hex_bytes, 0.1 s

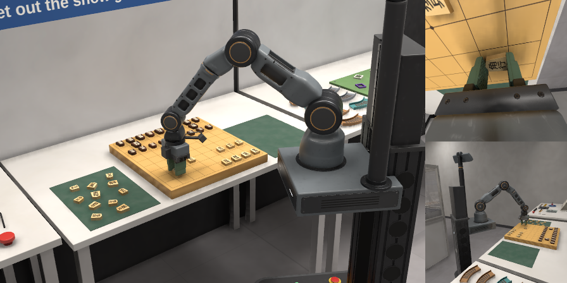R -150 914 1684, 0 100 0, 59 0 -81, 35. Base. Camera 968, -1 44 90, 100 3 0

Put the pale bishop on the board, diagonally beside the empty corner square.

7FF7FF811800800800860800800800
